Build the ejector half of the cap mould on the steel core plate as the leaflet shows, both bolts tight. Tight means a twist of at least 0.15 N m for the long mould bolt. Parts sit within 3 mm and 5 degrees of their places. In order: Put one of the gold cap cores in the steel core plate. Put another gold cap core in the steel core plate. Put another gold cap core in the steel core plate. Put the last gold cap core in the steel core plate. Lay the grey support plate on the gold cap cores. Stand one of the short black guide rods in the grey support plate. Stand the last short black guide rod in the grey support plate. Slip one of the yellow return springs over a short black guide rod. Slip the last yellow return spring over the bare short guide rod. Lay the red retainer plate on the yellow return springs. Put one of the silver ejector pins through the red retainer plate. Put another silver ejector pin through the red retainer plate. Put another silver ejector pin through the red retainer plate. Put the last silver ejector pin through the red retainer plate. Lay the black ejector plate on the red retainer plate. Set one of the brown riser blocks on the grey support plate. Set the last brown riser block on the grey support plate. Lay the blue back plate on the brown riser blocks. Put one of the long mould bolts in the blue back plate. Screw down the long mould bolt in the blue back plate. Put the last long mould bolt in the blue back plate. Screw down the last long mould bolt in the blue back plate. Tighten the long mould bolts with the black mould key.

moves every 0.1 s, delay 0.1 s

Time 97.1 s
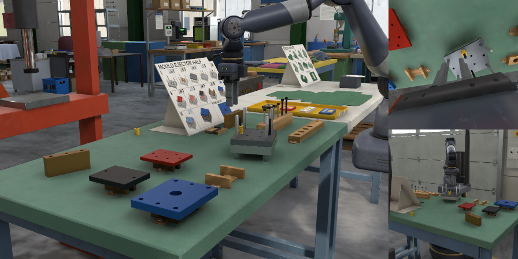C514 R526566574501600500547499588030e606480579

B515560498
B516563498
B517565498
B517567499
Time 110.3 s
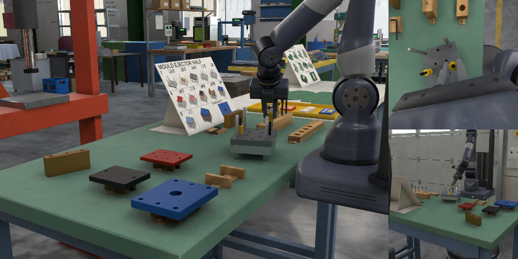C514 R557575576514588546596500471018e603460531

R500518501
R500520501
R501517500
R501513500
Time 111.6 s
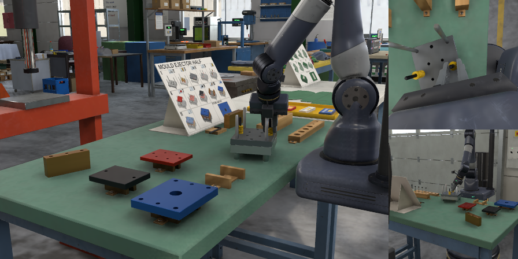C514 R557587576514588545596500471023e590462535

hold
R501495501
R501487501
R500475500
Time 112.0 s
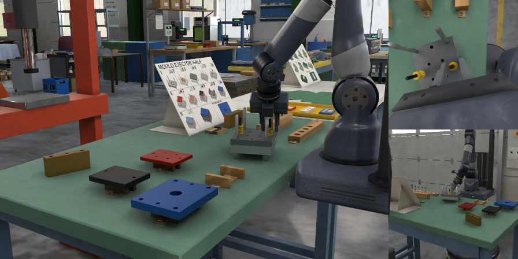C514 R558585576514588545596500471030e591462535

R498462500500499500500
R489461498499496500500
R474468495497491501500
R460478492495487501540
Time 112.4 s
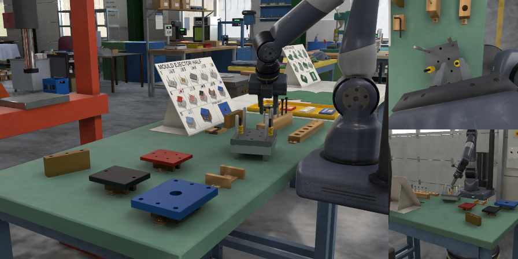C514 R554570576512589545597500475030e606460530

R451488489494484500540
R447495487493481500540
R447499484492480500540
R447502482492480500540
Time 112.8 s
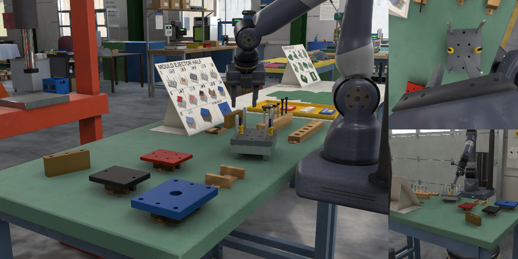C514 R533565571501593538600499500056e601460531

R448505481492480500540
R448507479491478499539
R450508478491478498500
R452510477492477497500
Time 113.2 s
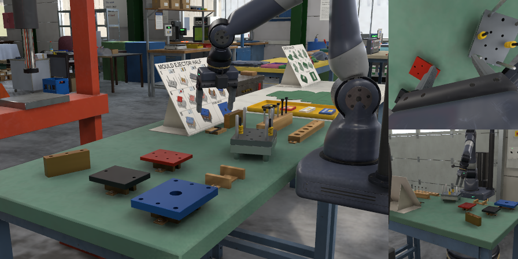C514 R510568562493597525595499531092e586462534

R453513476492475496500
R455516477491474495500
R456521478491474494500
R461528480492475494500
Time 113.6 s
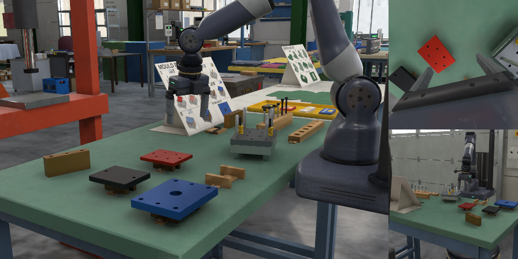C514 R490574552494599510577499564109e568469536

R470535484494479495500
R480536490496484496500
R490529495498492498500
R498518499499497500500
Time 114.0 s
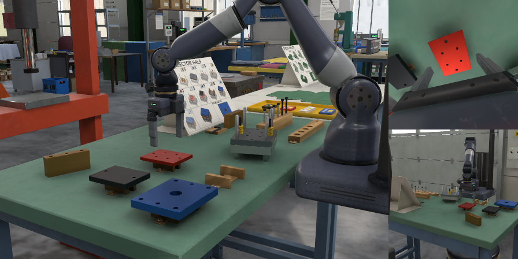C514 R477589546500600501556499583109e549480537

R501506500
R502501501500500500500
hold
hold
hold
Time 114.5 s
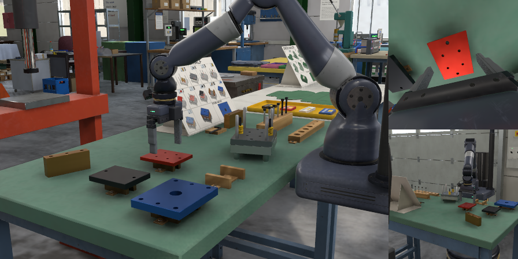C514 R477592546501600500555499583109e546483538

hold
R502499500
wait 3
R501506500
R500513500
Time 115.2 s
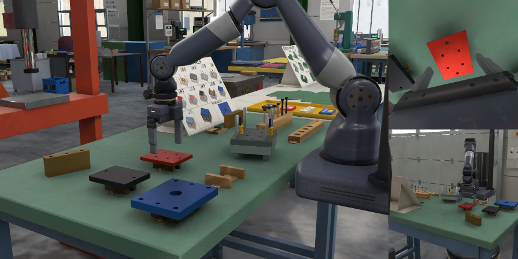C514 R477592546500600500555499583109e546483538

R500516500
R501513500
R502509500
R501505501
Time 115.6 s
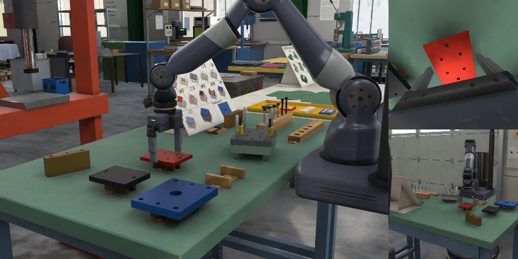C514 R477598546501600500555499583109e543485538

hold
R501501501
R501500500500500500476
hold
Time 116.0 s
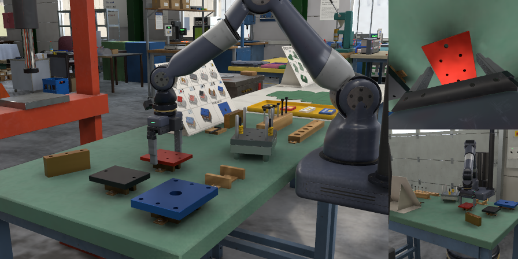C514 R477600546501600500555499583109e542486538

hold
hold
hold
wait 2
R501496500
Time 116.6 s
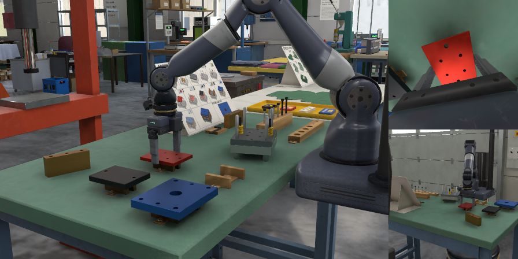C514 R477600546501600500555499583096e542486538

R501492500
R501485500
R501480501
R501480501
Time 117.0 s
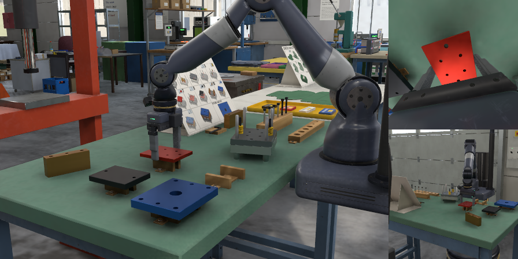C514 R477596546501600500555499583096e544485538

R501484501
hold
R502496500
hold
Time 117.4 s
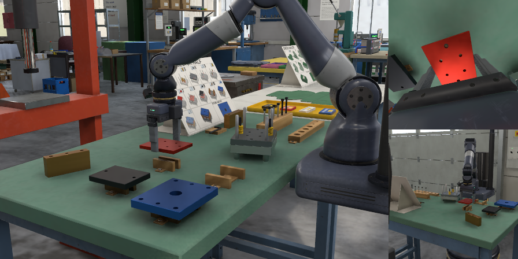C514 R477591546501600500555499583096e546483537

R501498500
R501497501
R502490501
R505480502
R514468507500499500500
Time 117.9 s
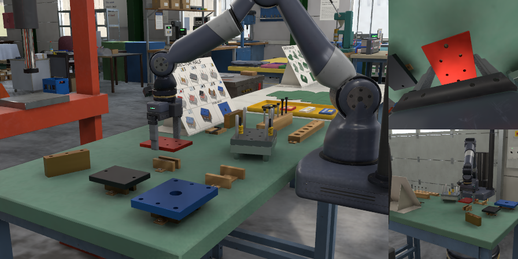C514 R477589546501600500555499583096e547482537

R525461512500497500500
R535465517500496500500
R542472520500495500500
R546479522500495500500
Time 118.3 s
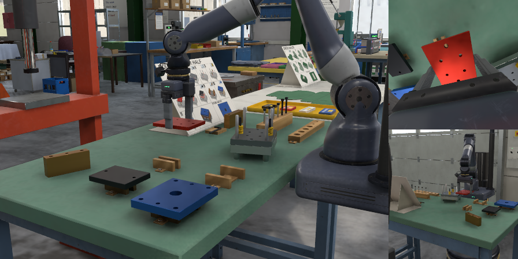C514 R489574552500600500551500586096e559473538

R548484523500495500500
R548489523500494499500
R548491523500494499500
R548493524501495499500
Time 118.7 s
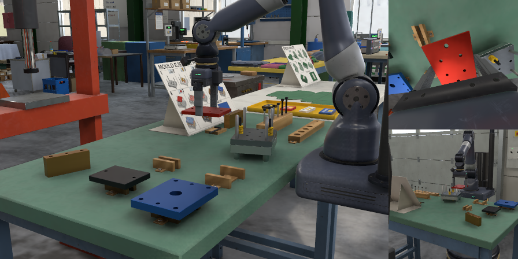C514 R509568561500600500544500590096e577465539

R549495525501495500500
R549497524500494500500
R549500524500494499500
R547507523500495499500
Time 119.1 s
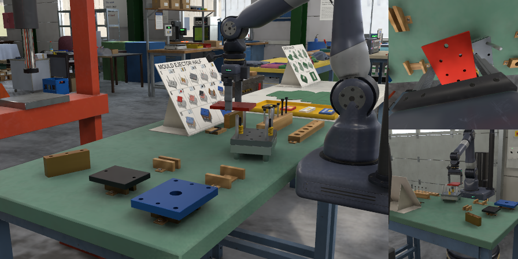C514 R530566571500600500536500593096e592462537

R543514521500495499500
R528517514501496499500
R514516508
R505510503
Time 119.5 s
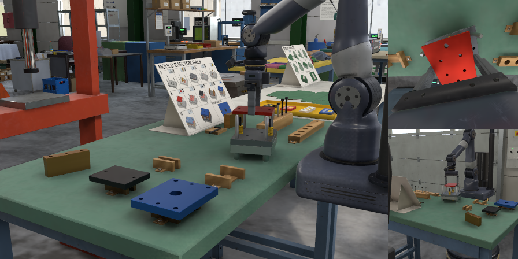C514 R546572578501600500530500595096e598461536

R502503501500500500500
hold
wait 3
R500500500
hold
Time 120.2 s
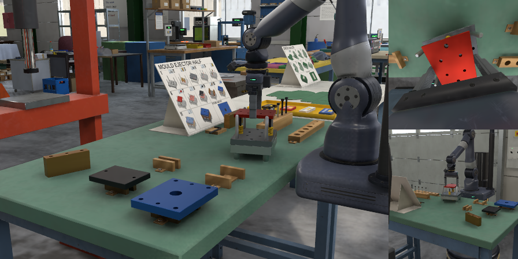C514 R546574579501600500530499595096e597461537

hold
R500499500
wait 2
R500501501
R500503501
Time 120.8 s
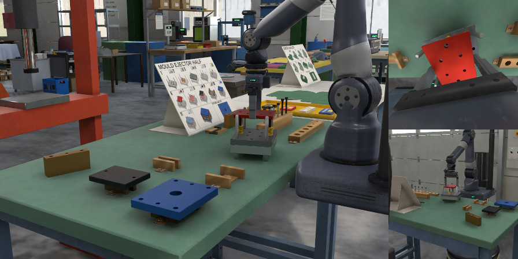C514 R546575579501600500530499595096e596461537

R500504501
R500504500
R501505500
R501505500
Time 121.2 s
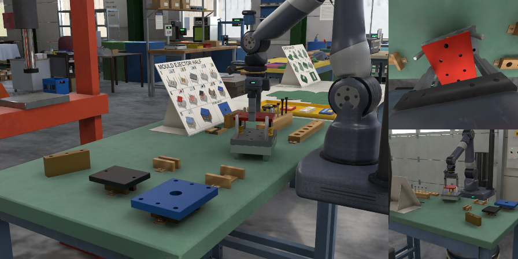C514 R546577579501600500530499595096e595461538

hold
hold
hold
R501503500
R501507500
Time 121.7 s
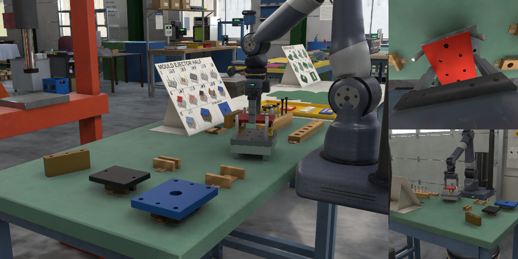C514 R546578579501600500530499595096e594461539

R501509500
R500508500
R501506500
R501504500
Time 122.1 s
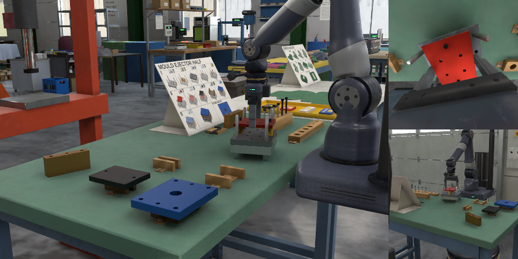C514 R546582579501600500530500595096e591462541

hold
hold
hold
R500500500500499500514
R500500500500499500511
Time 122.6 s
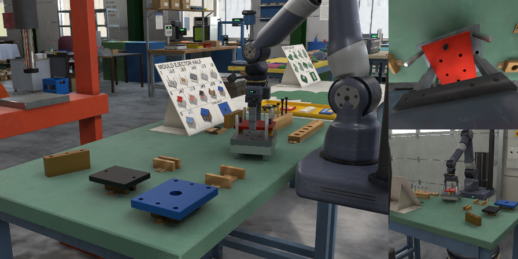C514 R546583579501600500530500595096e591462542

R500500500500500500500
hold
R501495500
R501488500
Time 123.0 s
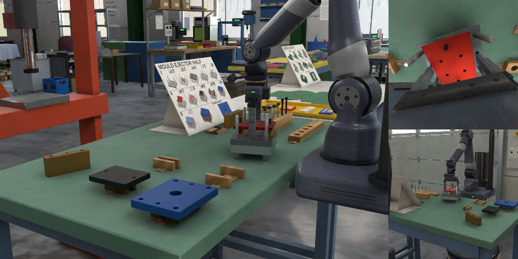C514 R546584579501600500529499596107e591462542

R503482507500501500500
R506480520500503500500
R509482533500504500460
R512487542500505500460
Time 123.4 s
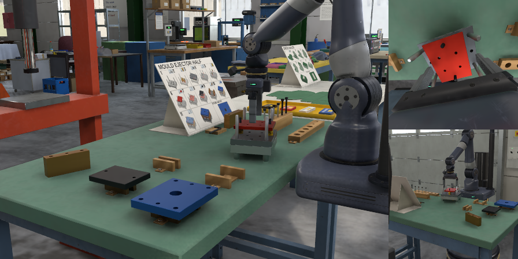C514 R547577582501600500531499595107e594461540

R513492546500506500460
R514495548500506500460
R514497548500506500460
R514498548501506500460
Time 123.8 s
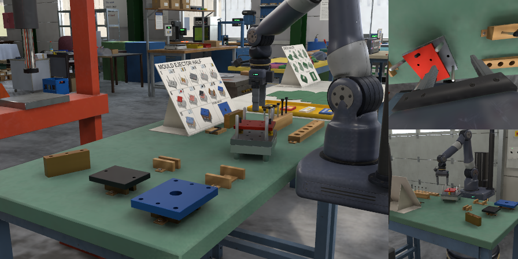C514 R553573602500600499539500592078e593463547

R514499548501506500460
R514500548501506500468
R513503547500506500500
R513506545500506499500
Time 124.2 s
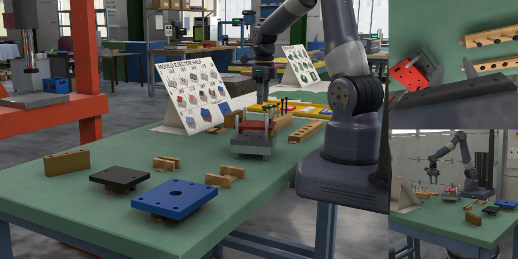C514 R560572622500600500547500588042e591466559

R511510537501505499500
R506512522501503500500
R503509510
R501504503
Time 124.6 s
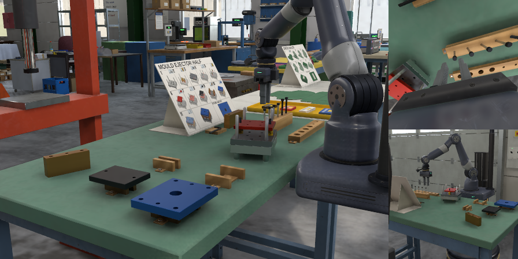C514 R565576638500600499553500585028e590472571

hold
hold
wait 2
R500499499
hold
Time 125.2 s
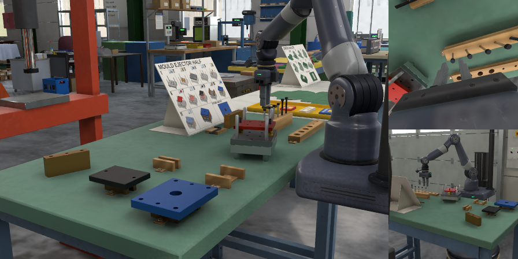C514 R565578639500600500553500584028e590472572

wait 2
R500504499
R500508500
R500509500
R500508500
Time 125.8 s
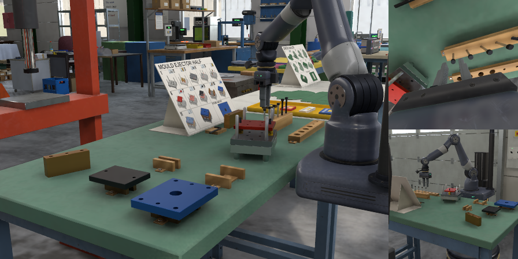C514 R565579639500600500553500585028e590473573

R500506499
R500504499
hold
R501501500
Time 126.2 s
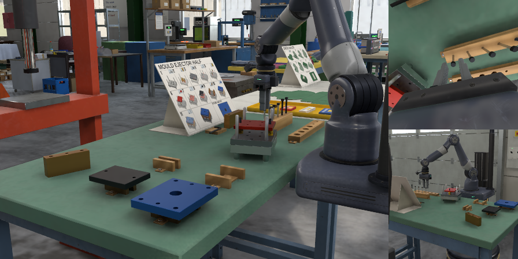C514 R564582639500600500553500585028e589473574

R501500500500500500472
hold
hold
hold
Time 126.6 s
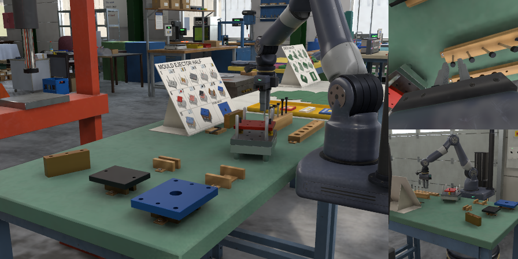C514 R565582639500600500553500585019e589474574

hold
hold
R500499499
R500495499
R500490499
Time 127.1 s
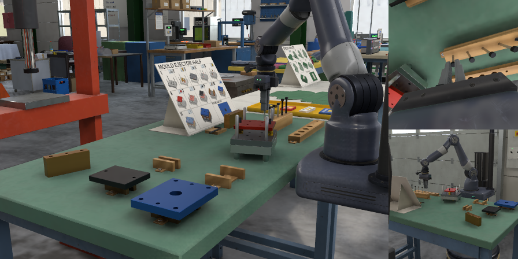C514 R565582639500600500553500585010e589474574

R500480500
R501472500
R501467500
R501466499
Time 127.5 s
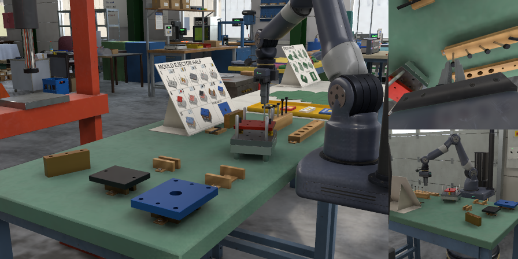C514 R565575639500600500553500585010e590471571

R500473499
R500482499
R500490500
hold
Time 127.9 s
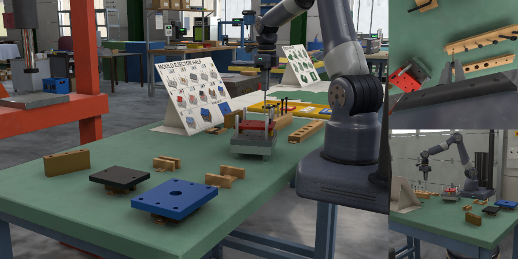C514 R565563638500600500554500584010e592469566

hold
hold
hold
R499494495
R498488489
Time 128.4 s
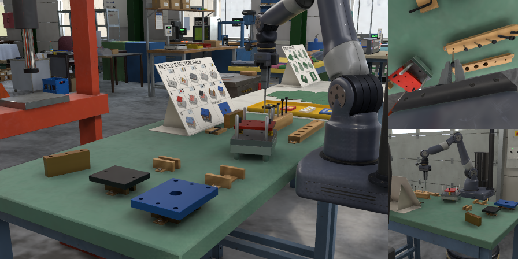C514 R565562638501600500554500584010e592469566

R495484474500499500500
R493485461500498500500
R491487454
R491490452500498500500
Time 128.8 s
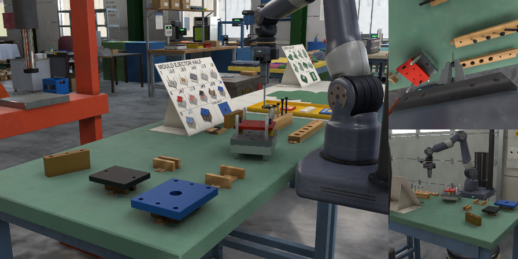C514 R562556626501600500552499585010e594465556

R491493451
R490494450499498500500
R490495451
R491496451499498500500
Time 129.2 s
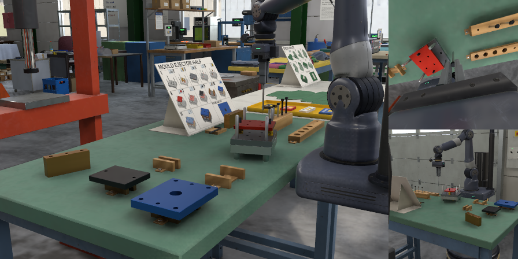C514 R557553605501600501550499587010e599461541

R491497452
R490499452499498500500
R490502452
R492505456499499500500
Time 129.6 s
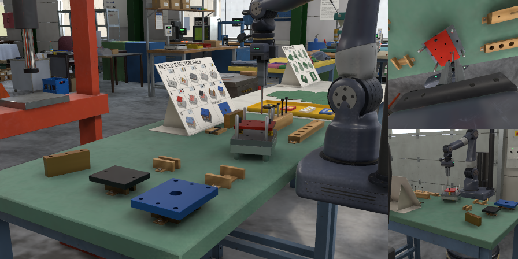C514 R552552584501600501547499588010e606460529

R494508468499499500500
R496510483
R498508493
hold
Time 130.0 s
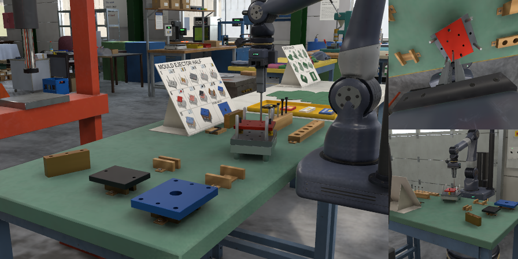C514 R549556572501600500547499588010e610460526

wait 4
R500500501
hold
hold
hold
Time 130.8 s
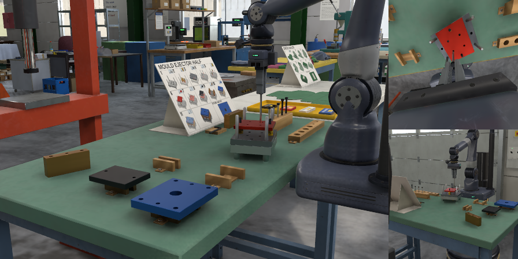C514 R549556572501600500547500588010e610460526

R501502501501499501500
R501504501
R501505501
R500505501
R500506500
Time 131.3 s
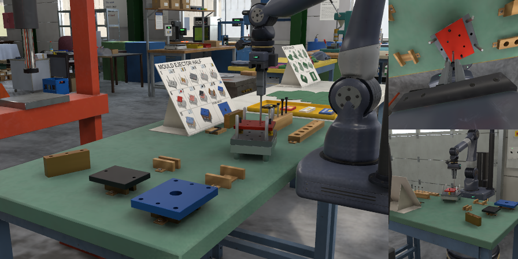C514 R549557572500600501546499589010e610460526

R500505500
R501503501
hold
R500500500
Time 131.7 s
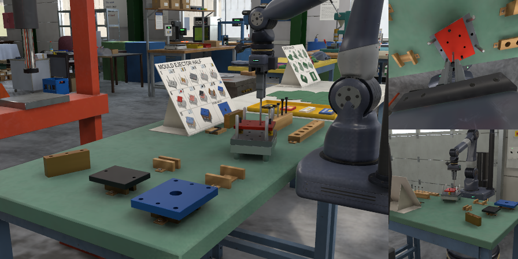C514 R549560572500600501546499589010e609460527

hold
hold
R501507500
R501515500
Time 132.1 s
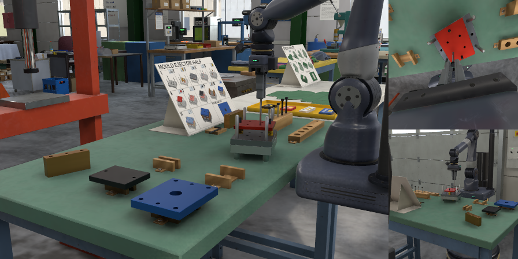C514 R549560572500600501546499589010e609460527

R500523501
R500527501
R500528500
R500526500500500500500
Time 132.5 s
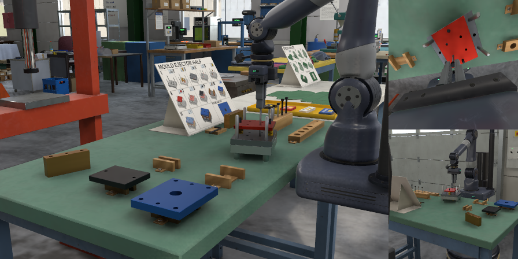C514 R549569572501600501546499589010e604460531

R500521500
R500516500
R500511500
R500507500
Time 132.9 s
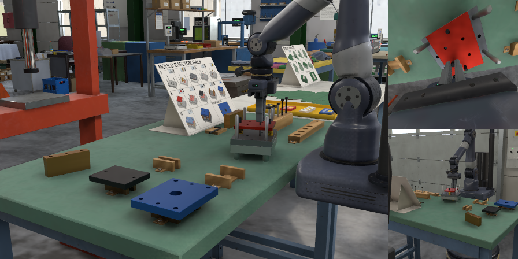C514 R549579572501600500546499589010e598461535

hold
hold
hold
R501500500500500500515
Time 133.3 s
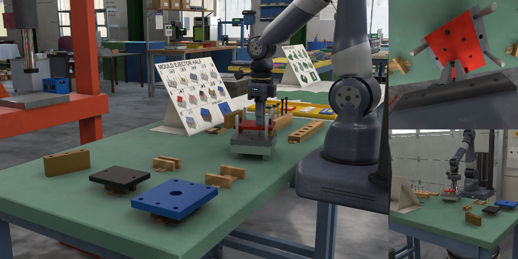C514 R549580572501600501546499589010e597461536

R501500500500500500512
hold
hold
R500495501
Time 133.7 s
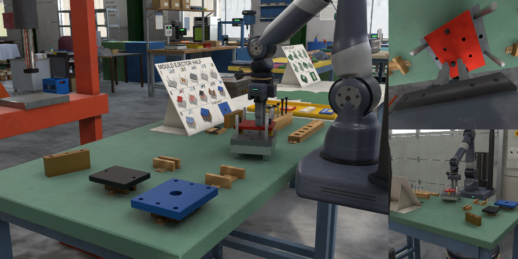C514 R549581572501600501546499589022e597461536

R500486501
R503478508500501500500
R506472521
R509474534500501500506
